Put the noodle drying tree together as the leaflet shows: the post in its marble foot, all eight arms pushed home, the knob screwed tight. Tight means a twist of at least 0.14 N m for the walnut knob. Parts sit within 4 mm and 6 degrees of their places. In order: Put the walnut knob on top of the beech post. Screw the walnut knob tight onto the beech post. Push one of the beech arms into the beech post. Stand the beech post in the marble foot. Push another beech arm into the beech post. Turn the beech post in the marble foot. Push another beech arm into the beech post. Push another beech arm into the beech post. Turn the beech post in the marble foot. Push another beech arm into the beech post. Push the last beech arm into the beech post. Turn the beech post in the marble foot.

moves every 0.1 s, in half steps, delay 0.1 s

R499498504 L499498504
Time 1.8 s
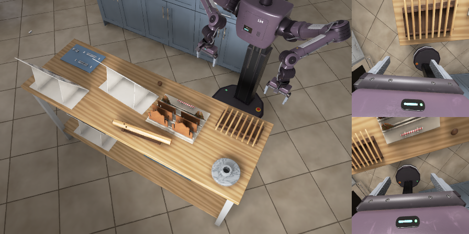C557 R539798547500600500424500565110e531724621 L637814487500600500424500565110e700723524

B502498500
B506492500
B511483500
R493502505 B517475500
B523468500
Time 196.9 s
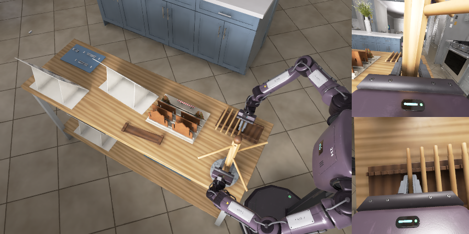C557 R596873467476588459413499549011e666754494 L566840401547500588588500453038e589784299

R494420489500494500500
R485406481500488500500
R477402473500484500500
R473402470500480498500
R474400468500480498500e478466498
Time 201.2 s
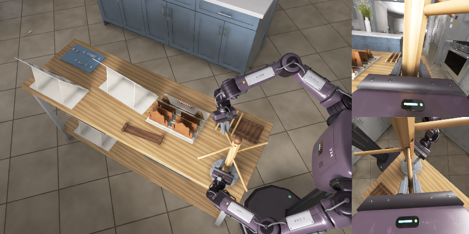C557 R556796419514588455405500470011e622720463 L566840401547500588588501453038e589784298

R506496491
R506496489
R507498487
R506498489
hold
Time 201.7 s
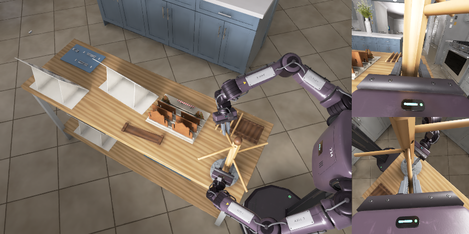C557 R556796416514589456405500470011e622721463 L566840400547499588588501453038e589785298

hold
hold
R507498495
R508500491
R507500487
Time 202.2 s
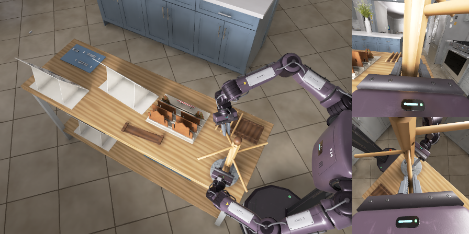C557 R557796415514589456405500470011e622721463 L566840400547500588588501453038e589784298

R507500485
hold
R505498497
hold
hold
R508498491
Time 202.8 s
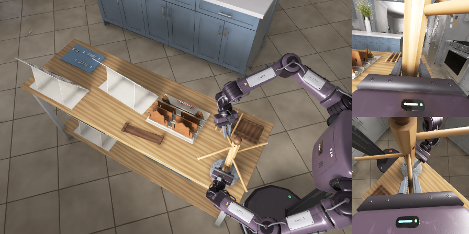C557 R557796414514588455405500470011e622721463 L566840400547500588588500453038e589784298

R509498484
R509500484
R506500489
R505498493
R505498493
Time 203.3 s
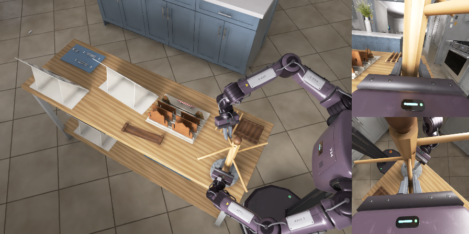C557 R558796411514588455405500470011e622722463 L566840400547500588588501453038e589784298

hold
R505498495
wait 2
R504498501
R501498504498500500516
hold
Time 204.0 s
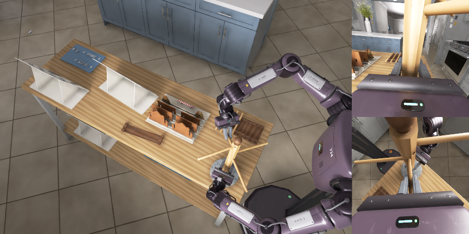C557 R558796411514588455405500470011e622722463 L566840400547500589589501453038e589784298

hold
R504496499
hold
hold
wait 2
R503478507e498482487
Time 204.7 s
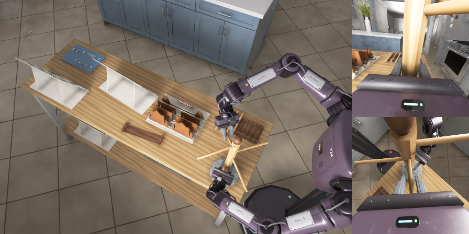C557 R558795411514588455405500470027e622722463 L566840400547500588588500453038e589784298

R503456517
R508452540500506500500e518462500
R513460568500512500500
R515474587500516500500
R513490596500518500500
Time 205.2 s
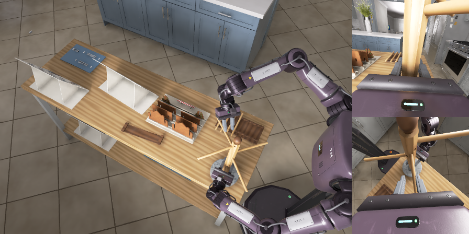C557 R559785422511588454403500476027e630714468 L566840400547500589589501453038e589785298

R513500598500520500500
R511502598500520500500
R513504596500520500500
R514508593502518500500
R522522582502518500500
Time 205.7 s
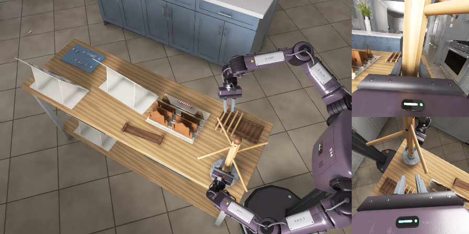C557 R562786450502588452400499495027e639716477 L566840401547500588588500453038e589784298

R531540569500520500500e534522533
R537564548500520500500
R539582528500518500500
R539590518500518500500
R537588518502518500500
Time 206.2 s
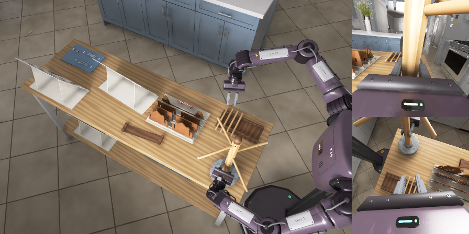C557 R571803465494588453401500513027e652726488 L566840401547500589589500453038e589784298

R537586518502518500500
R539586518500518500500
R541586520500518500500
R540588522500518500500
R540590522500518500500
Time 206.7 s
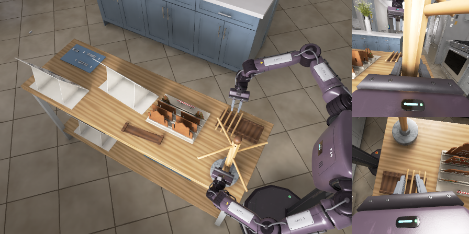C557 R581828471486588455405500530027e663739494 L566840401547501588588500453038e589784298

R538590524500516502500 L505500497
R538588522502516502500e514526503
R539588520502518500500
R530586512500516500500
R520586502500512500500
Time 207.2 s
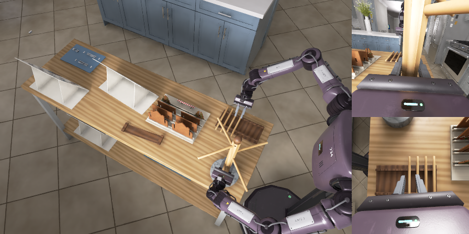C557 R591854478479588458411500545027e667747495 L566840401547501589589500453038e589784298

R503580484
R491570472502504502500
R487552471
R490534480
R494514489500500500500
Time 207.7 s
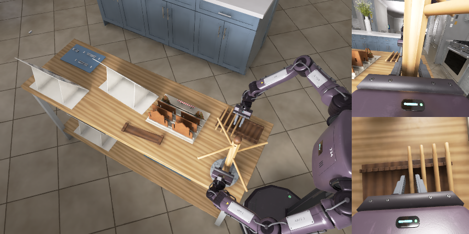C557 R590873473476588459413500549027e660756492 L566840401547500588588500453038e589784298

hold
R502498498
hold
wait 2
R500496498
R498496498
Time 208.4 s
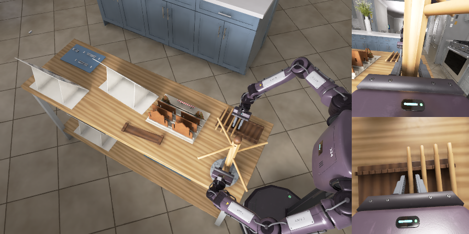C557 R589874473476588459413500549027e659757492 L566840401547500588588500453038e589784298

hold
hold
hold
R501500494500500500493
R502502492500500500473
hold
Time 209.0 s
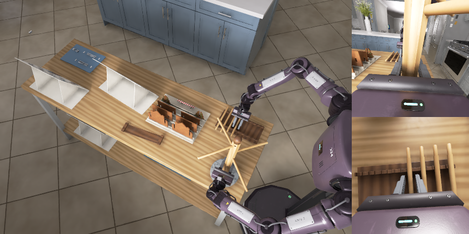C557 R589875472476588459413500549027e659757492 L566840401547500588588500453038e589784298

R501498496
hold
hold
hold
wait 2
R502474498
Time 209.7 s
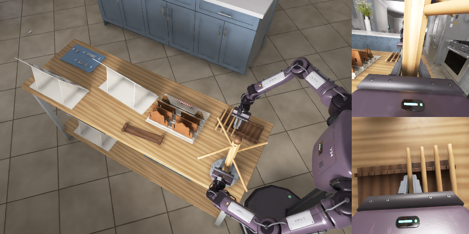C557 R589875472476588459413500549011e659757492 L566840401547500588588500453038e589784298

R502446498
R502420488
R503404476500498500500
R502398470
R500398467
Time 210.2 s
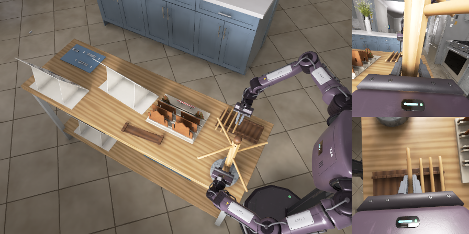C557 R589853468476588459413499549011e669748495 L566840401547500589589500453038e589784298

R498398467500498498500e520468504
R497400465
R493406456
R491412445500498500500
R487416434
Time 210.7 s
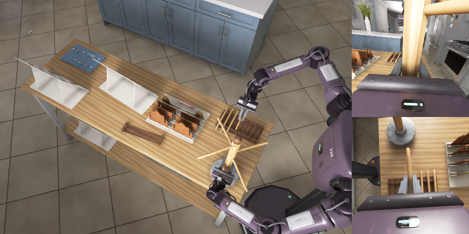C557 R587827457477588459412499548011e675742496 L566840401547500589589500453038e589785298

R486422426
R487428420500498500500e465474493
R490432418
R492432419500498500500
R491438421
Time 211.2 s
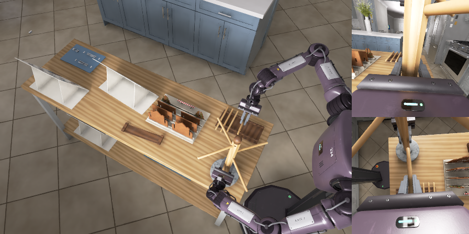C557 R583807436477588459412499547011e668735494 L566840401547500588588500453038e589784298

R483454423500498500500
R477472430
R481488443e449484482
R488496457
R494498476
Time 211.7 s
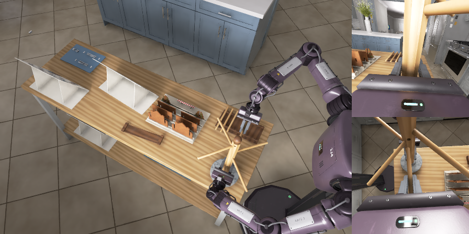C557 R578800420478589459411499546011e655731491 L566840401547500588588500453038e589784299

hold
hold
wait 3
R502500498
hold
hold
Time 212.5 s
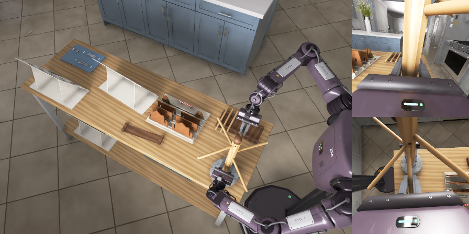C557 R577801419478588459411499546011e654731490 L566840401547500589589500453038e589784298

hold
R497500493
R490500490
hold
R499498496
hold
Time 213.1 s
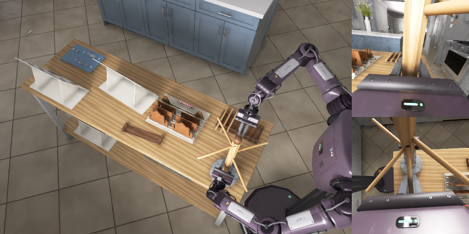C557 R576801418478588459411499546011e652731489 L566840401547500588588500453038e589784298

hold
R501498496
R499500496
R497500493
R498498491
R498498487
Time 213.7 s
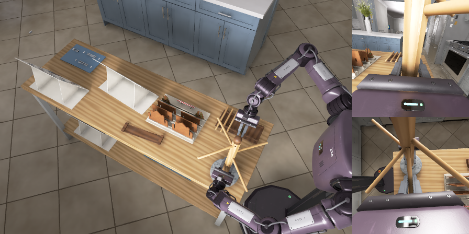C557 R575801417478588459411499546011e651731489 L566840401547500589589500453038e589784298

R496500487
R498500491
hold
hold
R500498490
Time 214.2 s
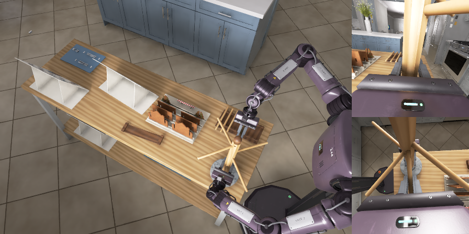C557 R574801415478588459411499546011e650731488 L566840401547500588588500453038e589784298

R496498481
R490498478
R490498480
R495498485
R496498487
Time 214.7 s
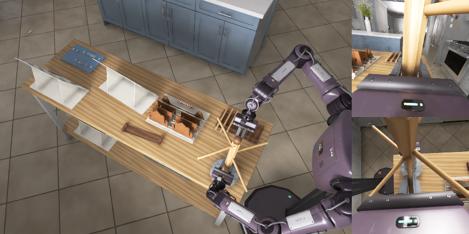C557 R571801411478589459411499546011e645730486 L566840401547500588588500453038e589784299

R500498490
R502500492
R502500492
hold
hold
R502500500
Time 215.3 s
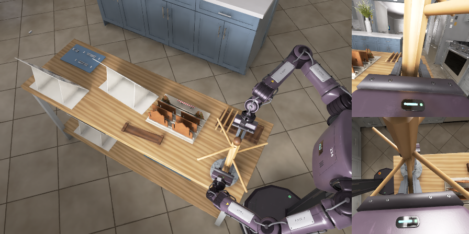C557 R571801409478588459411499546011e644730485 L566840400546499589589501454038e589784298

R503500505500500500516
R505500505
hold
hold
hold
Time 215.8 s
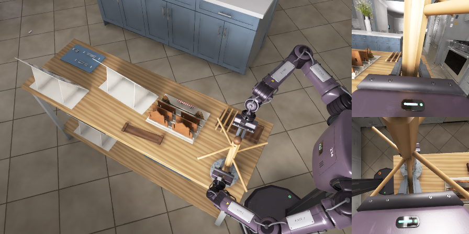C557 R571801410478588459411499546018e645731486 L566840401546500589589500454038e589784298

hold
hold
hold
R504476503e501484496
R508454510
R523452537
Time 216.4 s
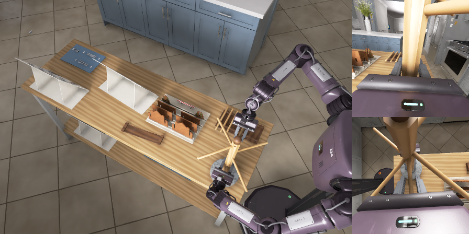C557 R572796412477588459411499546027e647728486 L566840400547500588588500453038e589784298

R540464565
R549480581
R552496588
R551502590
R552502588500502498500
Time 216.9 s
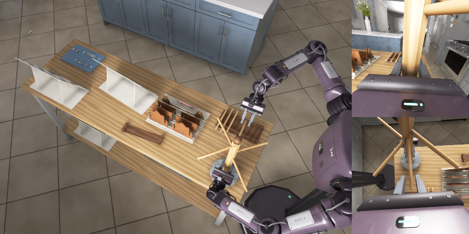C557 R584792434477588459411499546027e668732494 L566840401546501589589500454038e589784298

R552504586
R551510583
R535536578
R517564569
R498578553500502498500 L504500499500496498500
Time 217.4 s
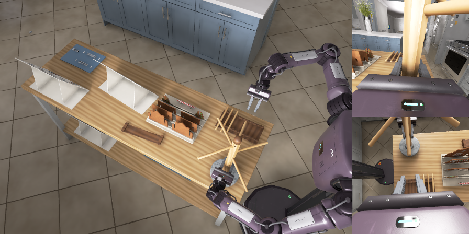C557 R595800457477588459412500547027e684739496 L566840401546501589589501454038e589784298

R488580538e484502501 L502500498500492498500
R486582532 L500498498500486498500
R485584534 L498496498500478498500
R487590536 L498496500500472498500
R486590538500502502500 L496494501500466500500
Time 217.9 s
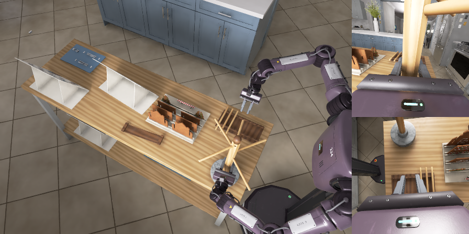C557 R590824468478588459412501548027e679741496 L566840401533500594594500467038e593787291

R486590538 L494494499500464500500
R486592538e448514496 L490494498502462500500
R484592540502502500500 L491492496502464500500e535518466
R482590539 L491492496502464500500
R484592527 L491492496502464500500
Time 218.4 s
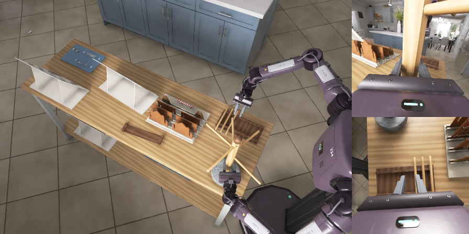C557 R586851480478588459413501549027e665746494 L564840402501501600600500499038e604793279

R487590514 L491492496502464500500
R484580489500502502500 L493490495502464500500
R482570470 L493490495502464500500
R486552469 L493488495502466500500
R491534476 L493488496504466501500
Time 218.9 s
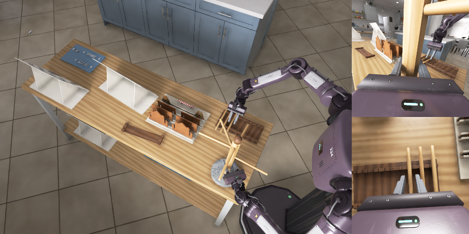C557 R581872478477588458413501549027e654758489 L562840401468501595595500532038e614798276

R496518487 L493486496504466501500
L496486497504466501500
L498486498504466501500e524526521
L498486498504466503500
R503496496 L497484495504468503500
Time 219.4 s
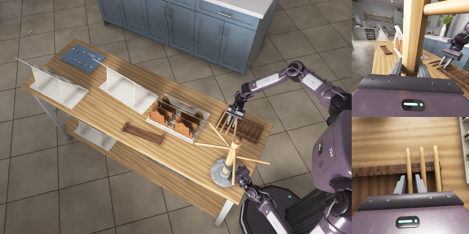C557 R581875476477588459413500549027e652760489 L560840400439501579579500561038e623805280

L495484495504468501500
L493486495502466500500
L497488493502466502500
L499490494502466500500
L498490491502466500500
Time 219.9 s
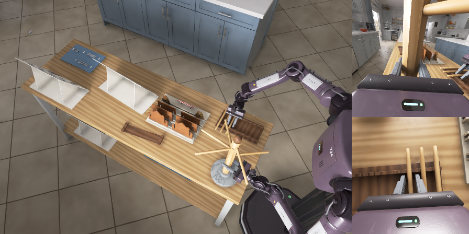C557 R581875476477588459413500549027e652760489 L559839399417501556556500583038e633813291

L499490494502472502500
L501490494502482502500
L505492497502496500500
L504498499502506500500
L506510499500508500500
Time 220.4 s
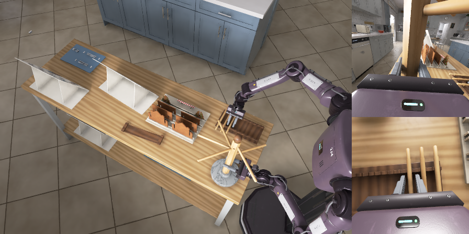C557 R581875476477588459413500549027e652760489 L558838398411500545545500589038e636816297

L504516499500504500500
hold
L504502499
hold
hold
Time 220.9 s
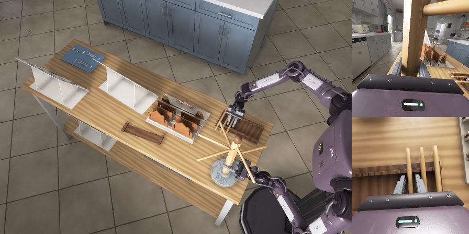C557 R581875476477588459413500549027e652760489 L558840398412499547547500588038e636816297

hold
hold
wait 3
R504496499500500500493
R506498501500500500473
R504498501
